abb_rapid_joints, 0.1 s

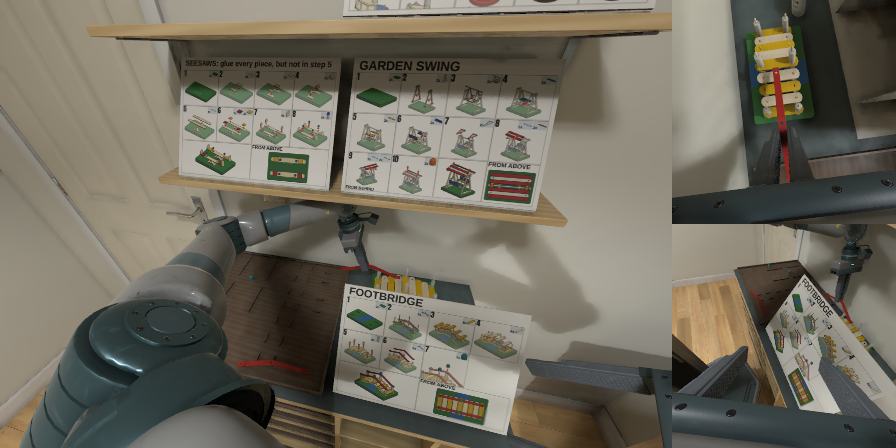R joints 53 44 -41 142 -87 78 -3, 393 -60 344, -1 71 -71, 100 1 0, 113. L joints 47 57 -49 93 -101 78 -34, 630 383 127, 16 -29 -94, -87 -50 0, 11. Torso joints 823. Base. Head 42 36. Camera 120 60 744, 60 54 -59, 67 -74 0
T_ROB_R: MoveAbsJ [53.1,44.3,-40.6,142.4,-87.2,78.1,-3.1], vmax, fine, tool0;
T_ROB_R: g_MoveTo 112.6;
T_ROB_L: MoveAbsJ [47.0,56.6,-48.6,93.2,-101.3,78.4,-33.6], vmax, fine, tool0;
T_ROB_L: g_MoveTo 11.1;
Set_torso [823.1];
Set_base [0.0,0.0,0.0];
Set_head [41.9,36.0];

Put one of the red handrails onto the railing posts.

T_ROB_R: MoveAbsJ [53.0,44.3,-40.6,142.4,-87.2,78.1,-3.1], vmax, fine, tool0;
T_ROB_L: MoveAbsJ [51.2,48.9,-50.7,90.1,-105.3,80.4,-29.5], vmax, fine, tool0;
T_ROB_L: g_MoveTo 7.6;
Set_base [0.1,-0.1,0.0];
